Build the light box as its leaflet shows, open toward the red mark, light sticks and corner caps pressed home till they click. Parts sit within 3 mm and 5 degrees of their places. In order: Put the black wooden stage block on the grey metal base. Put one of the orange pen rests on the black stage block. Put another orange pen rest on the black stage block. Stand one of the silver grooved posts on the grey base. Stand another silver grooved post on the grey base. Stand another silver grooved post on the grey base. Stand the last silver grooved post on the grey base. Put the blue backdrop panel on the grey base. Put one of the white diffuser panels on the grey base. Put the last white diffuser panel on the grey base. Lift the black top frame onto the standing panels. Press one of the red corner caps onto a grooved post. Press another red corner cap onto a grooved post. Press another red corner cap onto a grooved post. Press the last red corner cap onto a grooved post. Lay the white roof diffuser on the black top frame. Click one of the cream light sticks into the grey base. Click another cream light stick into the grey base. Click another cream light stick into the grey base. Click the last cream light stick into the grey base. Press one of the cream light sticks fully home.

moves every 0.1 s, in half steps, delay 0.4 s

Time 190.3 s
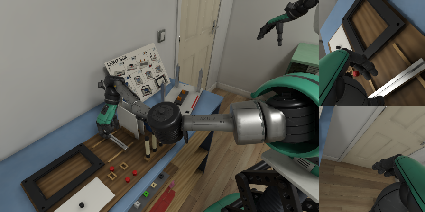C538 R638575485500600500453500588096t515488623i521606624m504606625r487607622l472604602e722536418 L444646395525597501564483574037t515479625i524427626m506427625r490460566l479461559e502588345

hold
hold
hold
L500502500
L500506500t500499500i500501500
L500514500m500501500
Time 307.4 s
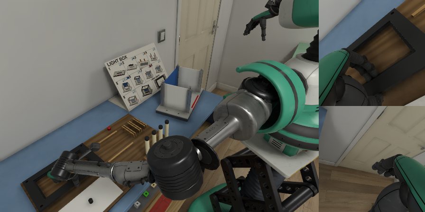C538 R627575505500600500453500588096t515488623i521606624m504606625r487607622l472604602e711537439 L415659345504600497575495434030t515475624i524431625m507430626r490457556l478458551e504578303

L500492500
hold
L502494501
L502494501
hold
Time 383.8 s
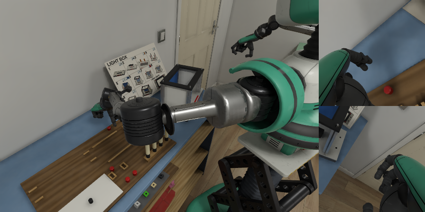C538 R615603501500600500424500565030t516516607i516578608m507543574r490540566l479539560e709568450 L433648419500600501576501435096t516510624i523395624m506399625r490460566l479461559e486571330

hold
L500502500t500497501i500502501m500503500
L501506498t500494501i500505501m500505500
L502510499t500491501i500507500m500507500
L502512499t500489500i500511500m500511500
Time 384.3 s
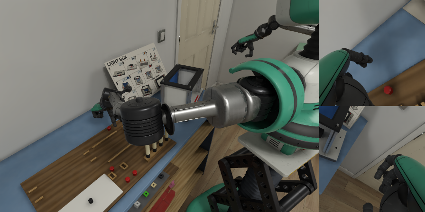C538 R615603501500600500424500565030t516516607i516578608m507543574r490540566l479539560e709568450 L433648419500600501576501435096t515512623i524394624m506394625r490460566l479461559e486571330

L500512500t500498500i500499500m500501500
L500512500t500493501i500503501m500504500r500500499l500500499
L500512500t500497500i500505500m500504500r500501500l500501500
L500512500t500491500i500509500m500511500r500500501
L500512500t500492499i500508499m500512500r500500501l500500501
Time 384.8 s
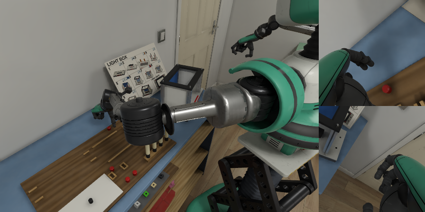C538 R615603501500600500424500565030t516516607i516578608m507543574r490540566l479539560e709568450 L433650418500600501576501435082t515501625i524405625m506403625r490460566l479461559e486572330

L500512500t500491500i500509500m500512500
L500512500t500490500i500510500m500512500
L500512500t500490500i500511500m500512500
L500512500t500491500i500511500m500505500
L500512500t500498500i500506500m500504500
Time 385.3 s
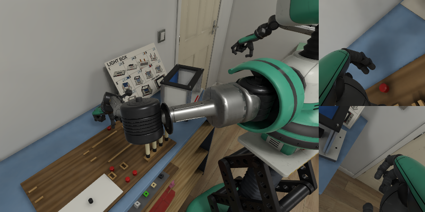C538 R615603501500600500424500565030t516516607i516578608m507543574r490540566l479539560e709568450 L433653418500600501576501435064t515492625i524413626m506414625r490460566l479461559e486572331

L500512500t500497500i500503500
L500512500t500497499i500503499m500503499r500500499l500500499
L500514500t501492499i500505499m500504499r500500497l501500498e497496510
L500514500t500499500i500500499m500499500r499500500l501500500
L499510502500500500500i500498500m500499500r500500501l500500501
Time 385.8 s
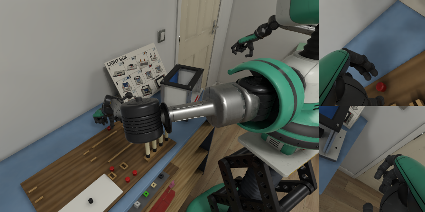C538 R615603501500600500424500565030t516516607i516578608m507543574r490540566l479539560e709568450 L433657418500600501576501435036t515479625i524429626m506428626r490460566l478461560e486573333

L500508500l500500501
hold
hold
hold
L500500500
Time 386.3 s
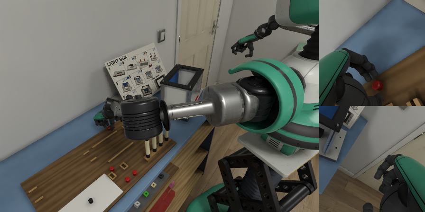C538 R615603501500600500424500565030t516516607i516578608m507543574r490540566l479539560e709568450 L433660419500600501576500435030t515476624i524431625m506430625r490460566l479461559e485573335

L500502500
L500504500
L500504500
hold
L500502500
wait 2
